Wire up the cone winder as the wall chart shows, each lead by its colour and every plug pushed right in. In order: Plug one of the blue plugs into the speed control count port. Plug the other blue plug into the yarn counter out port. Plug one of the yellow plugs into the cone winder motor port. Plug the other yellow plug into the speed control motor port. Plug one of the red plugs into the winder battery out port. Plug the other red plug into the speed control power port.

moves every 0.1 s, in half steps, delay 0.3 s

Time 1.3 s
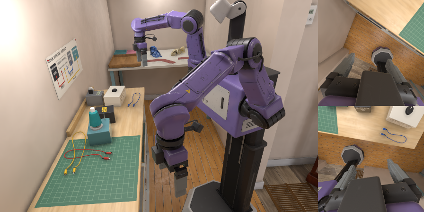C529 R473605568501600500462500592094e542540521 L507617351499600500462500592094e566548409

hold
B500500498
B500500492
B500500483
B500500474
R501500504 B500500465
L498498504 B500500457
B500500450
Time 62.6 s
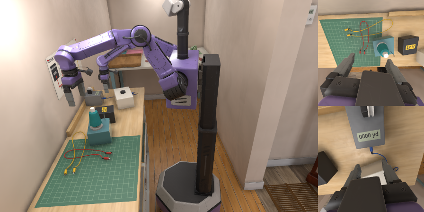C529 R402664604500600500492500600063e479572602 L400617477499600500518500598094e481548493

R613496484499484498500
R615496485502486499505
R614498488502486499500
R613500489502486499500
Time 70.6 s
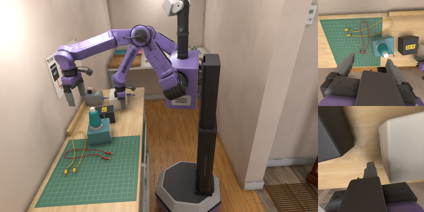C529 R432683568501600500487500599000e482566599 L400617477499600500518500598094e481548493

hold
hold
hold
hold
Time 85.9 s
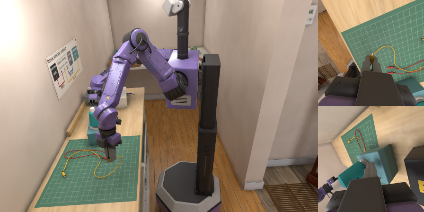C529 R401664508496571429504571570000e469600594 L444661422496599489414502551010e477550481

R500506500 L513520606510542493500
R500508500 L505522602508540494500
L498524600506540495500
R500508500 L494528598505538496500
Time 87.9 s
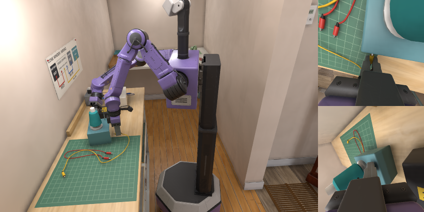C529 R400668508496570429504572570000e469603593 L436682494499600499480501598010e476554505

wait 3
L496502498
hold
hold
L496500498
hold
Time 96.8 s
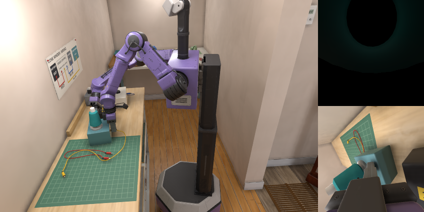C529 R400668508496570429504572570000e469603593 L429682503499600500481500598010e474557509

hold
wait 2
R501494502 L507478502e517484492
R500476507 L514456505e536468488
R501456514 L518432504502496499500e556456487
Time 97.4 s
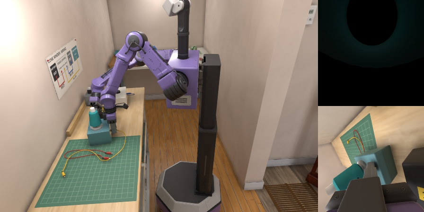C529 R400668508496570429504572570000e469603593 L429682503499600500481500598034e474557509

R501440524 L522418496499490498497e563452484
R504446535500498500500 L522420476499478498500e561456481
R504462545500496500500 L519430450499466498500e551464478
R503478556 L514444423500456500500e540472477
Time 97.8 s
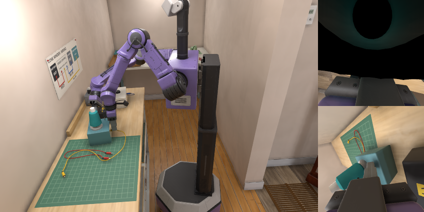C529 R400664509496570429504571570000e469601594 L431676503499600500480499598034e478554507

R504488565500494500500e501482560 L509456407502452499500
R506490576 L505468405500450500500
R509490587500494500500 L502480410500448500500
R509490594 L495488415499448498500
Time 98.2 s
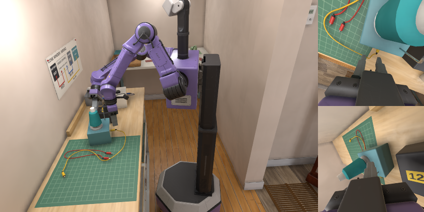C529 R401659516497570429503571570000e469595600 L433666496499600500464500593031e487547505

R510492601 L489492417499448498500
R511494603502496499500 L482494418499448498500
R512494607502494499500 L478496416500448500500
R513496606 L474496417498450501500
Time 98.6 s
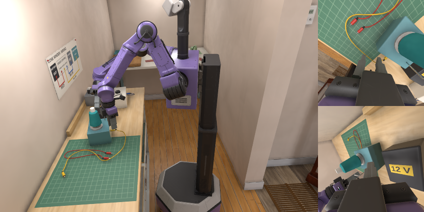C529 R402657529498570429501571570000e470592610 L433662482499600500440499580031e488546501

R513496609499494498500 L469496418498450501500
R510498608499494498500 L465496418498450501500
R509500607 L459498418498448501500
R508500602502496499500 L455498418500448500500
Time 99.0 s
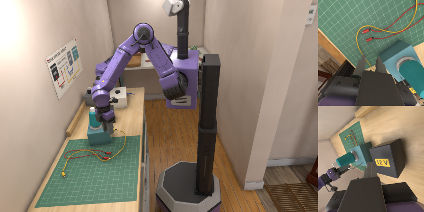C529 R403656544500571429500571571000e472589622 L430661470500600500421500561031e484547497

R508500600502496499500 L452498421500448500500
R510502595 L450498425500450500500
R509502594 L445500431498450501500
R508502592 L440500438497450500500
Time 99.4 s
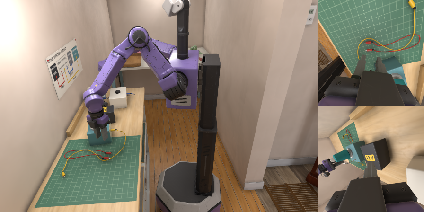C529 R404656560502570429499571570000e476588632 L424661457500600500408500538031e478550493

R505502592 L436500443497448500500
R506504594 L429502451498448501500
R506506594500500500500e523514543 L425504454498448501500
R508506592e523516543 L414508457500450500500
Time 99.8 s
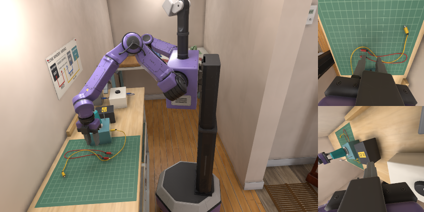C529 R406656574502571429498571571000e479588639 L416661447500600500401500513031e470555489

R508508592 L407514455500450500500
R508510592 L400522456500450500500
R508512592 L399530454500448503500
R508512592 L402536457500448503500
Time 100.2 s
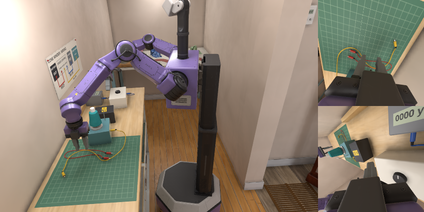C529 R406657588502570429498571570000e482590645 L404661440501600499401501486031e462563485

R507512591 L411542463500450503500
R508514592 L425554472498454501500
R507514591 L439564479498460501500
R506514581 L456572488498468501500
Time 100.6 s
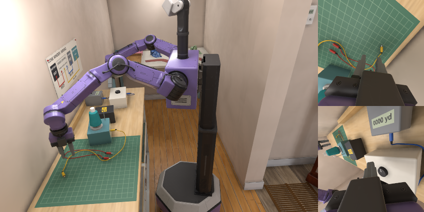C529 R407658602502571429498571571000e486592651 L389666433501600500408501460031e454576478

R507512565 L468572494500478503500
R506506544 L482554499500486503500
L490532500
hold
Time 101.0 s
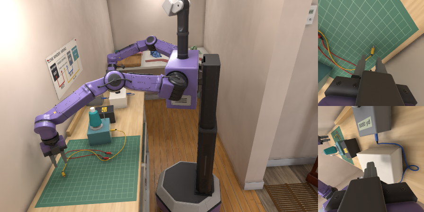C529 R408660616502570429498571570000e487595654 L380675429502600499419501442031e449591471

hold
hold
hold
hold
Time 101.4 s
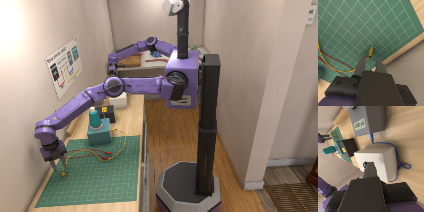C529 R409661620502571429498571571000e488596655 L378680429501600499421500438031e448598469

hold
L501498502
R500500500
hold
L503500500
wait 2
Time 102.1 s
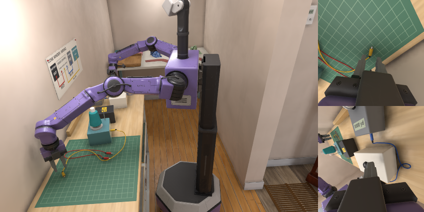C529 R409661620502571429498571571000e488596655 L378680429500600499421500438031e448598469

hold
L500500500
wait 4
L502506499
L502514499500500500497
L502526499
L503536498
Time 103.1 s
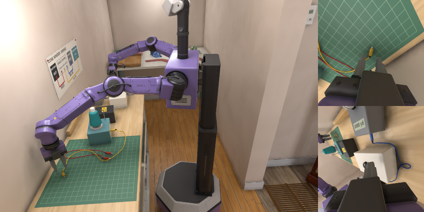C529 R409661620502571429498571571000e488596655 L378680429500600499421500438031e448597469

L503542498
L503544498
L502538499
L503532500
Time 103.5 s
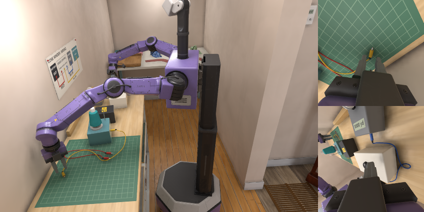C529 R409661620502571429498571571000e488596655 L379683429500600499421500438028e447599469

L503522500
hold
hold
hold
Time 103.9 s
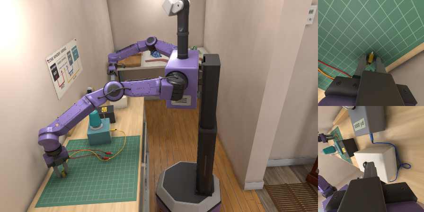C529 R409661620502571429498571571000e488596655 L379689429501600499421500438028e447603468

L500500500
hold
L500500500500500500472
hold
hold
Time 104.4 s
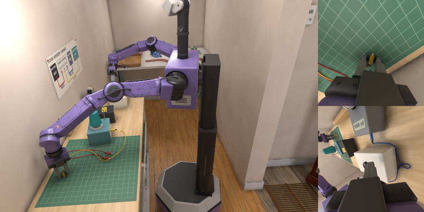C529 R409661620502571429498571571000e488596655 L379691429500600499421500438028e447604468

hold
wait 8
Le503494488
Le506490478
Le510486464
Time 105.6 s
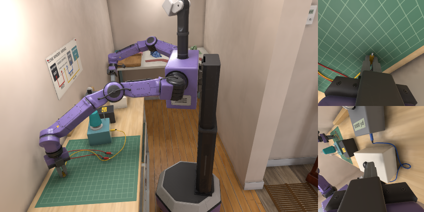C529 R409661620502571429498571571000e488596655 L379691429500600499421500438010e447604468

Le513486457
Le515488453
Le514492456
Le516496455
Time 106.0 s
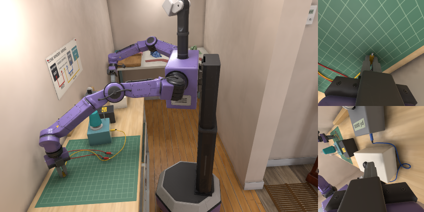C529 R409661620502571429498571571000e488596655 L379691429501600499421500438010e448603466

Le519498455
Le519502455
Le519508453
Le518510458
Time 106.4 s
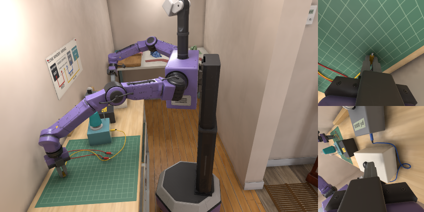C529 R409661620502571429498571571000e488596655 L379691429501600499421500438010e450601459

Le518516458
Le518518461
Le520524460
Le519526463
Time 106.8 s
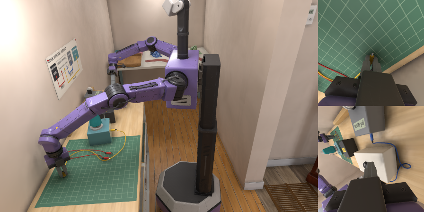C529 R409661620502571429498571571000e488596655 L379691429501600499421500438010e453601452

Le517528467
L500488500500502500500
L502470499500504500500
R500502500 L509444498500510500500
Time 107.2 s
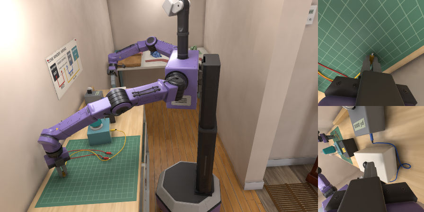C529 R409661620502571429498571571000e488596655 L379691429501600499421500438010e456604447

L518422494500518500500
R500504500 L529406485500526500500
R500504500 L542398470500532500500e557446443
R500504500 L553396457502536499500e570456436
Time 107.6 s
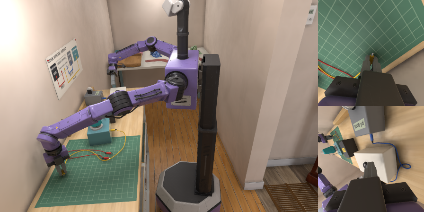C529 R408661620503571429498571571000e488596655 L380686429500600499420500440010e458605443

R500504500 L565398447502538499500e579468429
L574406446500540497500
R500504500 L579416449500540497500
L580432464500542497500
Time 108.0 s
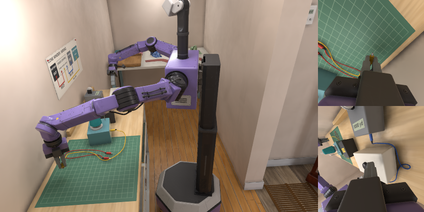C529 R408662620503571429498571571000e488597654 L386671425499600499411499454010e466596435

R500504500 L577448482500542497500
R500504500 L578464503500542497500e583546447
R500504500 L583474522500542497500e582570449
R500504500 L592480538500544500500e585602453
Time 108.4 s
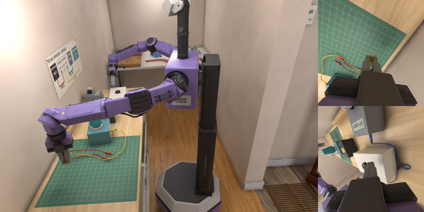C529 R408662620503571429498571571000e487597654 L397659418499600499404499473010e480594425

R500504500 L603484545500544500500e584620461
R500504500 L611486549499544498500e582622475
R500504500 L616488550499544498500e580610486
R500504500 L616490550499544498500e576590494
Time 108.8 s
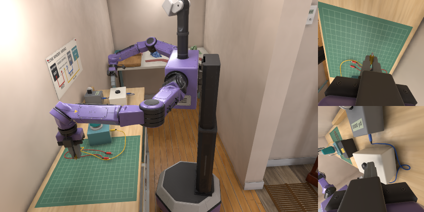C529 R408663620503571429498571571000e487597654 L409654421499600499400499495010e492602417

R501504502 L615492551499544498500e574566498
R501504502 L606494550499544496500e572540498
R501504502 L595498548499544496500e564518498
R500506500 L579500550499542496500e556504497
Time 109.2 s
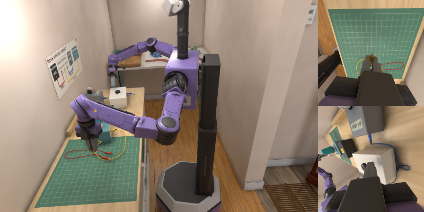C529 R408664620503571429498571571000e487598654 L426653429498600499402498518010e505620414

L563504555500540497500e540502500
R500506500 L547506567500538497500e520500500
R500504500 L535508582500538497500e504502499
R500504500 L525510595500538497500
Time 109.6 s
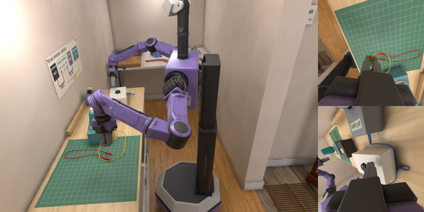C529 R408664620502571429498571571000e487598654 L440652436498600499408499540010e515626414

R500504500 L516510609502538499500
R500504500 L507512618502538499500
R500504500 L502514624502538499500
R500504500 L499516630502538499500
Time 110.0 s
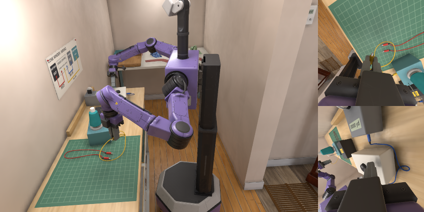C529 R408665620502571429498571571000e487598654 L445653448499600499418500557010e517626414

R500506500 L497518634503538500500
L495518635503538500500
R500504500 L494518633503538500500
R500504500 L499518630503536500500
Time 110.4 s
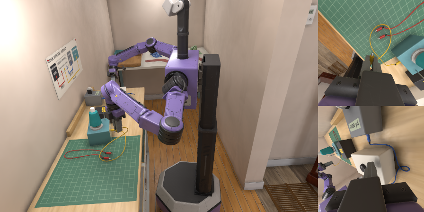C529 R408666620502571429498571571000e487598654 L445655467500600498430501572010e509620413

L502518627503536500500
R501504502 L509520624503532500500
L513522619503528500500
R500504500 L518524615503524500500
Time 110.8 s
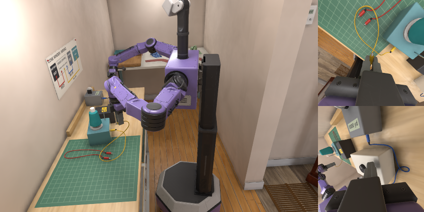C529 R408666620502571429498571571000e487599654 L445658487500600499446501584010e493606416

R500504500 L520526611503522500500
L521528610503520500500
R500504500 L521528610503520500500
R500504500 L523530609503520500500e424472598
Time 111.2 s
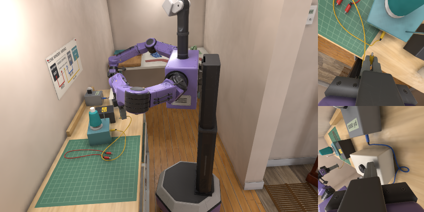C529 R409667620502571429498571571000e487599654 L446661504499600499458501591010e479593426

R500504500 L523530609503520500500e428484603
R500504500 L518532609503520500500e432492605
R500504500 L516532609502518499500e437498612
R500504500 L510532611502516499500e442504612
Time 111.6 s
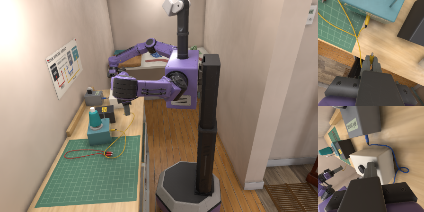C529 R408668620502571429498571571000e486599654 L449665520499600499468501595010e466586440

R500506500 L506530609502514499500e450510612
R500508500 L500530611503512500500e457516611
L496532609503510500500e464520608
R500510500 L491534610503510500500e470526609
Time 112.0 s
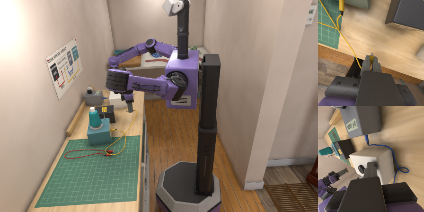C529 R408668620502571429498571571000e486600654 L452670536499600499477501597010e456584456

R500512500 L487534611503508500500e476530607
L485532602503508500500e483532599
R500514500 L485528589503506500500e489530584
L489520564e494524558
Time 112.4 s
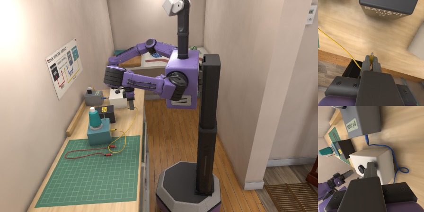C529 R408668620502570429498571570000e486600654 L451675552499600499483501599010e450587473

L492512539
L495506519
L496502508500500500500
hold
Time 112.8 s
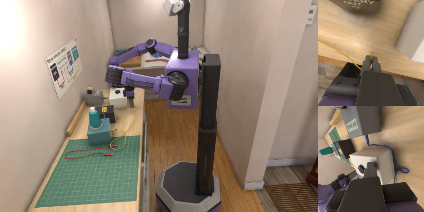C529 R408668620502570429498571570000e486600654 L449679565499600500486500599010e447591486

L497502502
hold
hold
hold
